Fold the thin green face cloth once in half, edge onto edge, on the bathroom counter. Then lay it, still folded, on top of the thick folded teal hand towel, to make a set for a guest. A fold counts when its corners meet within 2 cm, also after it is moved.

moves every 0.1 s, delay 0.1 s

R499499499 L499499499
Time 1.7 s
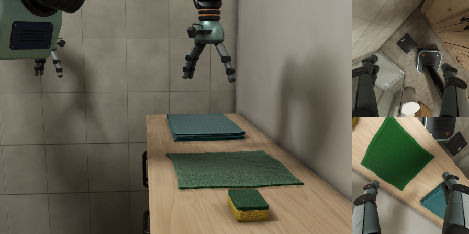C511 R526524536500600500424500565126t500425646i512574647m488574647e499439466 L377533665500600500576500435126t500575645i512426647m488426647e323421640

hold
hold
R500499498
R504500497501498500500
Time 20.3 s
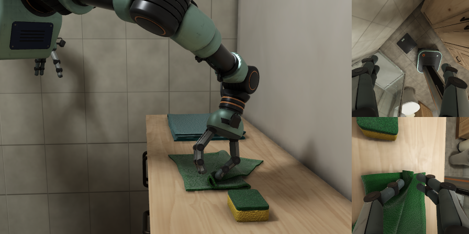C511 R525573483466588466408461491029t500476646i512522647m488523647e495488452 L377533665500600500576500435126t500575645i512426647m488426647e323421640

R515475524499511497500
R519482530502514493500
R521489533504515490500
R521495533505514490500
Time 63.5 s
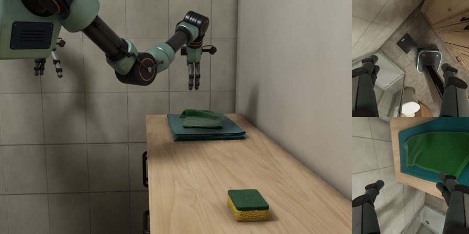C511 R519532644498578562516562423107t500437646i512561647m488561647e474521552 L377533665500600500576500435126t500575645i512426647m488426647e323421640

R497497506504490487500t500506500i500489500m500489500
R498497506504490486500t500507500i500488500m500488500
R498497505504489486500t500507500i500488500m500488500
R498497506504489486500t500508500i500488500m500488500
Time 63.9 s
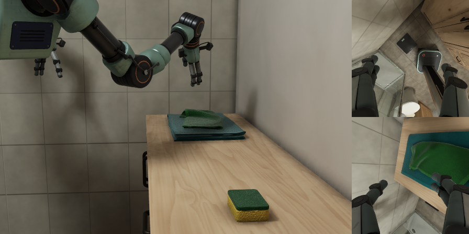C511 R518531647503574567540560431085t500445646i512547647m488547647e470522552 L377533665500600500576500435126t500575645i512426647m488426647e323421640

R498497506504490485500t500508500i500495500m500495500
R498497506504490485500t500508500i500495500m500495500
R498497506504490486500t500509500i500496500m500496500
R498497506505490485500t500509500
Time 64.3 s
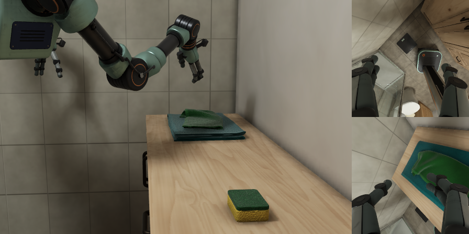C511 R517530651508569572562553442068t500454646i512540647m488540647e467524552 L377533665500600500576500435126t500575645i512426647m488426647e323421640

R498497506505490485500t500503500i500495500m500495500
R498498505504491485500t500501500i500499500m500499500
R499497505504491485500t500504499i500497499m500497499
R498497506505491485500t500502500i500501500m500501500
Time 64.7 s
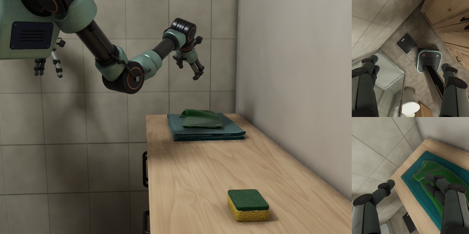C511 R517530654512562577580540455060t500459646i512537647m488537647e464526552 L377533665500600500576500435126t500575645i512426647m488426647e323421640

R498497507505491485500
R498497506504492484500
R498497506504492484500
R498497506504493484500
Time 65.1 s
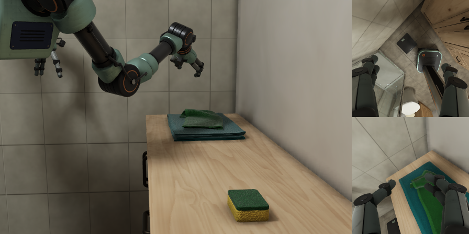C511 R516529657516554583593521469060t500460646i512537647m488537647e461528551 L377533665500600500576500435126t500575645i512426647m488426647e323421640

R499497506503493484500
R498497506503493483500
R498497506503493483500
R498497506502494483500
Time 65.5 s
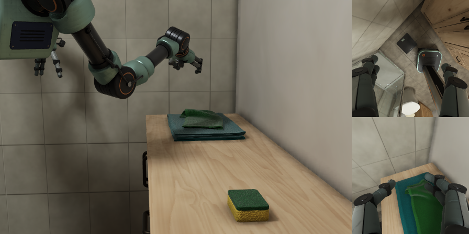C511 R515528661519546587598498479060t500460646i512537647m488537647e458530551 L377533665500600500576500435126t500575645i512426647m488426647e323421640

R499497506502494483500
R498497506502494483500
R498497506501495483500
R498497506501495484500
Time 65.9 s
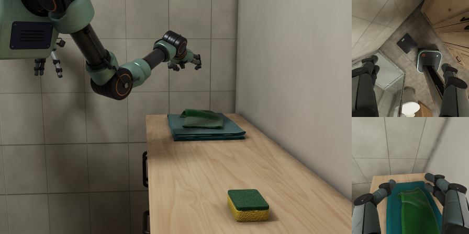C511 R515526664523539589596473487060t500460646i512538647m488537647e456530552 L377533665500600500576500435126t500575645i512426647m488426647e323421640

R499498505501495484500
R499498504500496486500
R499498503500497490500
R499498502500498493500
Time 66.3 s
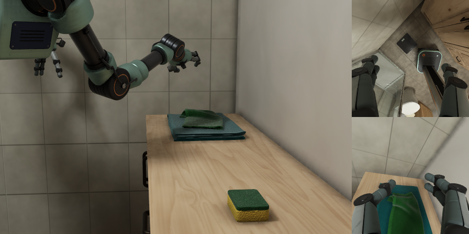C511 R514526667524534591589455493060t500460646i512538647m488537647e454530553 L377533665500600500576500435126t500575645i512426647m488426647e323421640

R499498500500498496500
R500498499500499498500
hold
hold
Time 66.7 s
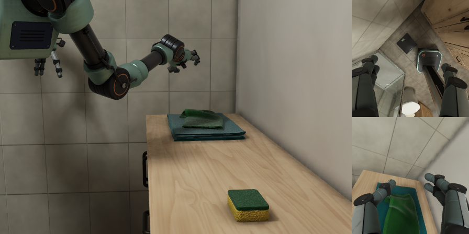C511 R514526668524533591587451495060t500460646i512538647m488537647e454530553 L377533665500600500576500435126t500575645i512426647m488426647e323421640

hold
R500501498 L500501498
R500506498e501507501 L500507498e503507500
R500514498e501515501 L499513498e502515500
R500519499e501519501 L499519499e502520500
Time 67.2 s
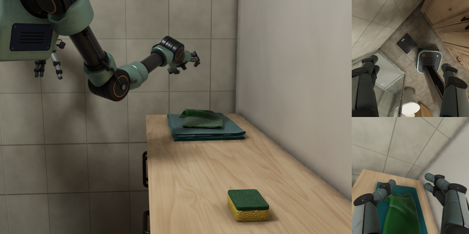C511 R514529667524533591587451495060t500460646i512538647m488537647e454533553 L377537665500600500576500435126t500575645i512426647m488426647e323424640

R500523499e501520500 L500523499e505521502
R500525498e501522499 L500525498e506522503
R500522498e501521500 L500521498e504521501
R500519498e501520501 L500519498e502520500
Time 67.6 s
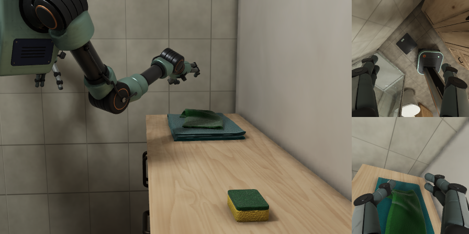C511 R514540668524533591587451495060t500460646i512538647m488537647e454542552 L377547665500600500576500435126t500575645i512426647m488426647e324434641

R500521498e501521501 L499521498e503521501
R500520498e501520501 L499519498e502521500
R500518499e501519501 L500518499e502519500
R500519499e501520501 L500520499e503520501
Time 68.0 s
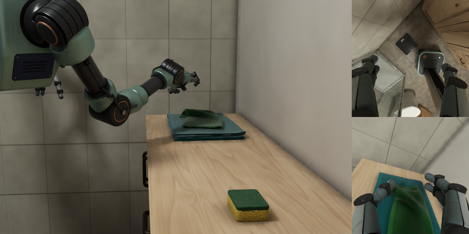C511 R514549668524533591587451495060t500460646i512538647m488537647e454552552 L377556665500600500576500435126t500575645i512426647m488426647e324443641

R500520498e501520501 L500520499e503520500
R500520498e501521500 L500519498e502520500
R500519498e501520501 L500519498e502520500
R500520498e501520501 L499520498e503521501
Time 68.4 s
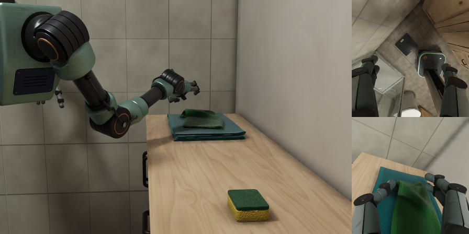C511 R514558667524533591587451495060t500460646i512538647m488537647e454561552 L377565665500600500576500435126t500575645i512426647m488426647e324452641

R500518499e501519501 L499518498e502520500
R500513499e502518502 L500513499e500517498
R500506499e501512502 L500506499e500511498
R500501498
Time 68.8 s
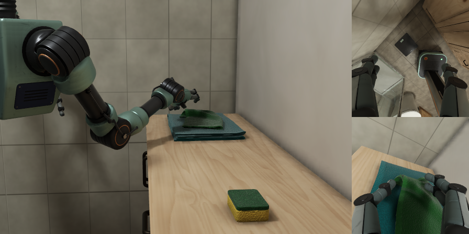C511 R514565668524533591587451495060t500460646i512538647m488537647e455569553 L377572665500600500576500435126t500575645i512426647m488426647e323459640

L499499498
hold
hold
hold
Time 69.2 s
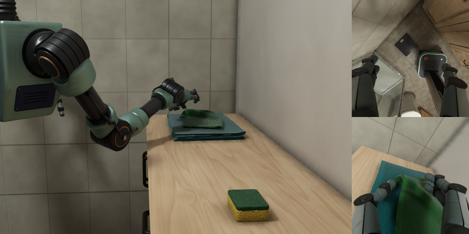C511 R514564667524533591587451495060t500460646i512538647m488537647e455568553 L377572665500600500576500435126t500575645i512426647m488426647e323460640

R501506501500501501500
R502512503501502502500
R502513505
R503510506499501499500
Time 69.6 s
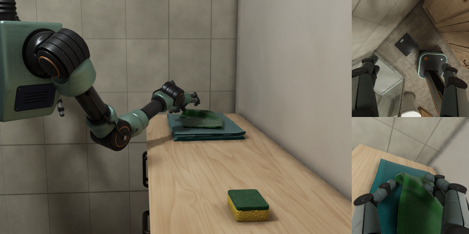C511 R515569669525533591588453493060t500460646i512538647m488537647e455568553 L377572665500600500576500435126t500575645i512426647m488426647e323460640

R505506508498499495500
R505503510497498493500
R506502508497498494500
R506500507498499496500 L500499498
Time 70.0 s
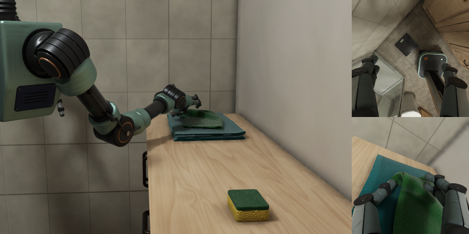C511 R517571674526535590584446497060t500460646i512538647m488537647e457565556 L377572665500600500576500435126t500575645i512426647m488426647e323460640

R507499506499500497500
R507499507499500498500
R507499507499500500500
R507499506499501500500
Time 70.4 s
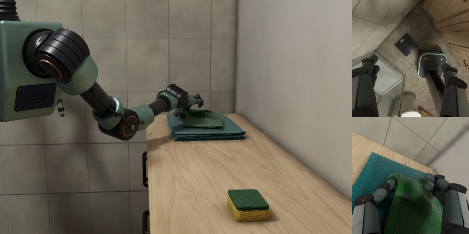C511 R520571677527535590582443498060t500460646i512538647m488537647e461560559 L377572665500600500576500435126t500575645i512426647m488426647e323459640

R508499506499501500500
R508498506499501501500
R508497506500502503500
R507498506500503505500
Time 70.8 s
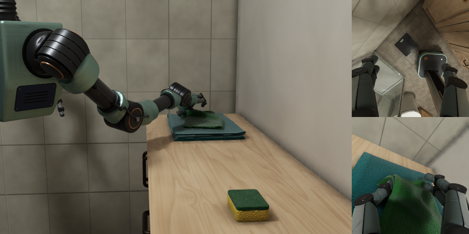C511 R523571681528537589583445497060t500460646i512538647m488537647e464555561 L377572665500600500576500435126t500575645i512426647m488426647e323459640

R507497506501503505500
R507496506501503505500
R506496507
R505494507499502501500
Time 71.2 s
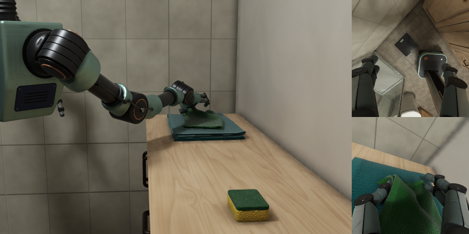C511 R526570684529538588587451493060t500460646i512538647m488537647e468548565 L377572665500600500576500435126t500575645i512426647m488426647e323459640

R503494507
R502494507499500499500
R501496503
hold
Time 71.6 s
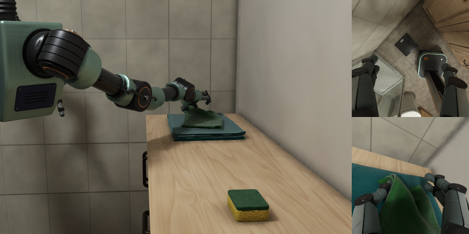C511 R528568688530539587586450493060t500460646i512538647m488537647e470541568 L377572665500600500576500435126t500575645i512426647m488426647e323459640

hold
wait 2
R499498498
R498498500502502500500
R497499504504504501500
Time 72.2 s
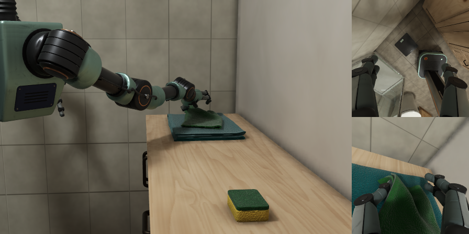C511 R528568688530539587586450493060t500460646i512538647m488537647e469541568 L377572665500600500576500435126t500575645i512426647m488426647e323459640

R494499505504503499500
R493497505502500494500
R492499504500497490500
R492497503498495486500
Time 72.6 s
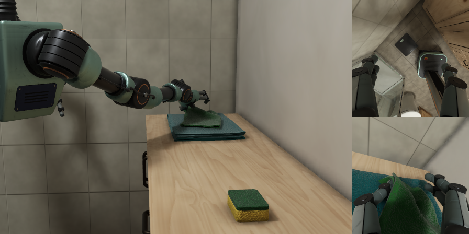C511 R526568691534534588583446489060t500460646i512538647m488537647e468539570 L377572665500600500576500435126t500575645i512426647m488426647e323459640

R491497502496494484500
R491496502496494483500
R491498501498496491500
R491502499502500505500
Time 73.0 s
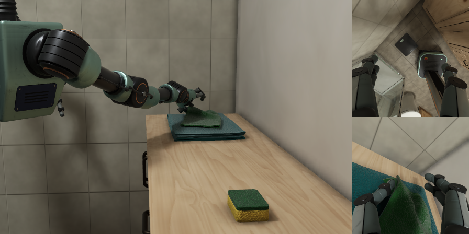C511 R522568693534531589569428498060t500460646i512538647m488537647e466539570 L377572665500600500576500435126t500575645i512426647m488426647e323459640

R492504498504503513500
R493505498504504514500
R492502499502502511500
R489499498500499507500
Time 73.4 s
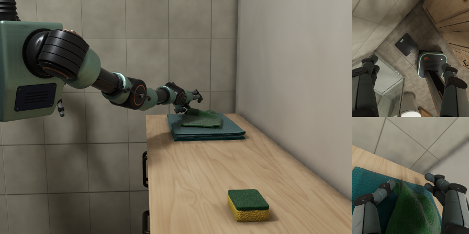C511 R519570693532532589580441493060t500460646i512538647m488537647e465540570 L377572665500600500576500435126t500575645i512426647m488426647e323459640

R486497498499497504500
R485497498498496503500
R489496498499497502500
R495498498
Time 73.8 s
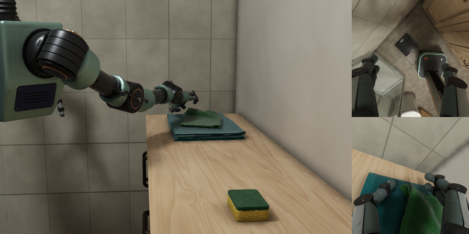C511 R514569694526536590584446497060t500460646i512538647m488537647e463544570 L377572665500600500576500435126t500575645i512426647m488426647e323459640

hold
hold
hold
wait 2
R499498497
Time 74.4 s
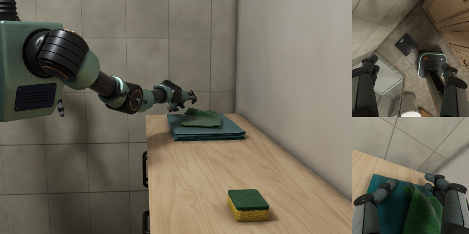C511 R513569694526536590584446497060t500460646i512538647m488537647e463544570 L377572665500600500576500435126t500575645i512426647m488426647e323459640

hold
R500498497
hold
hold
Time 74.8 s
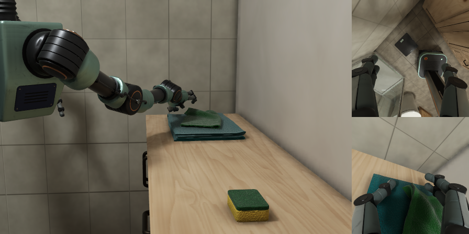C511 R513569694526536590584446497060t500460646i512538647m488537647e462544569 L377572665500600500576500435126t500575645i512426647m488426647e323459640

R500490493500499502500t500496500i500505500m500505500
R500481488500497504500t500488500i500513500m500513500
R502478480499497505500
R504480474497497506500
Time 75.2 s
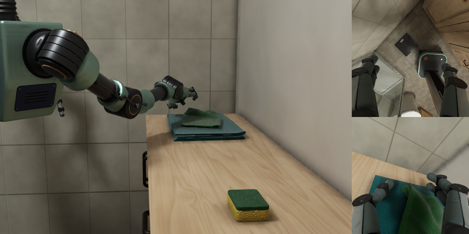C511 R513563689521537590587450500078t500452646i512547647m488547647e462549567 L377572665500600500576500435126t500575645i512426647m488426647e323459640

R507484468494499508500
R510488465493501510500
R512491461492502510500
R513494460490503509500
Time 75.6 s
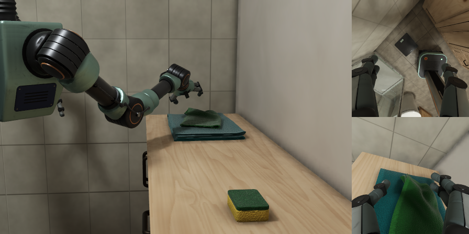C511 R517558675516549586592462504084t500449646i512550647m488550647e465555562 L377572665500600500576500435126t500575645i512426647m488426647e323459640

R514496457489504509500
R514499455488505510500
R513503456488505510500
R512507458489506509500
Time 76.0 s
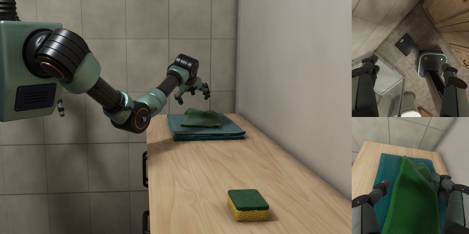C511 R523559656514564575597476503084t500449646i512550647m488550647e471557556 L377572665500600500576500435126t500575645i512426647m488426647e323460640

R510512462489506508500
R509515465490506508500
R508516468491505507500
R507517471492505506500
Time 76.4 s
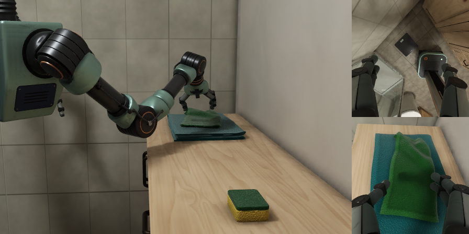C511 R527565641511576564599488497084t500449646i512550647m488550647e475560550 L377572665500600500576500435126t500575645i512426647m488426647e323459640

R506514477493504505500
R504510483495503504500
R502505490
hold
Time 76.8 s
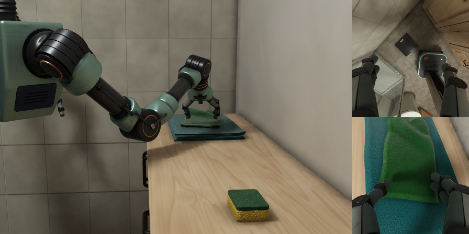C511 R528570633510581558599493493084t500449646i512550647m488550647e477561547 L377572665500600500576500435126t500575645i512426647m488426647e323459640

R500499499
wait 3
R500499500
hold
hold
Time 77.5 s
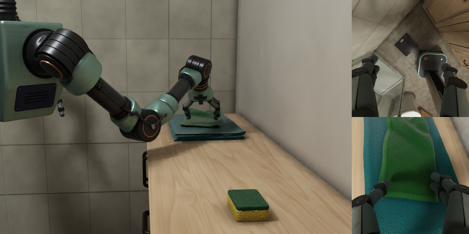C511 R529570633510581558599493493084t500449646i512550647m488550647e477561547 L377572665500600500576500435126t500575645i512426647m488426647e323459640

hold
R498503500
R497508500
R496509499
R496508499
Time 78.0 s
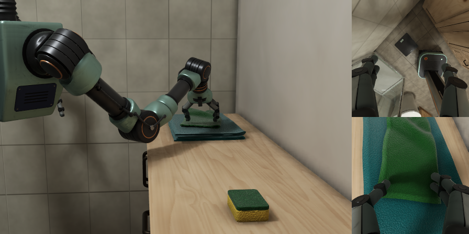C511 R528573634510581558600493493084t500449646i512550647m488550647e475563547 L377572665500600500576500435126t500575645i512426647m488426647e323459640

R498506499
R499505499
R500503499
hold
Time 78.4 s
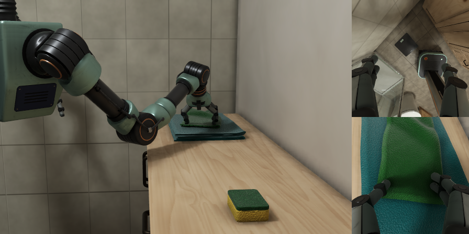C511 R527576634510581558599493493084t500449646i512550647m488550647e474564546 L377572665500600500576500435126t500575645i512426647m488426647e323459640

hold
hold
R500499499498500501500
R500499499495499502500
R501499500492497504500
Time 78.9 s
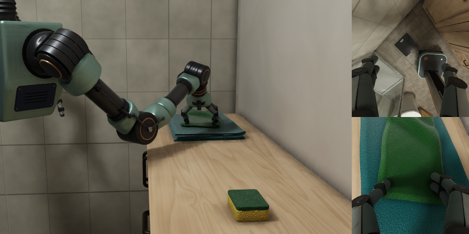C511 R527576634508583555600494494084t500449646i512550647m488550647e475562548 L377572665500600500576500435126t500575645i512426647m488426647e323459640

R501499500490496505500t500499499
R501499499488495506500
R500499498488495506500
R501499496492496504500
